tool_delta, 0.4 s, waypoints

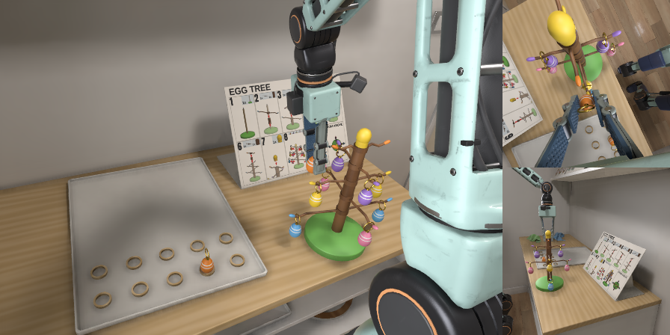R 168 410 635, 19 98 5, 28 0 -96, 27. Base. Camera 1424, 4 57 82, 100 -7 0

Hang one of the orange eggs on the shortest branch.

R516500496500501500489 B500500500
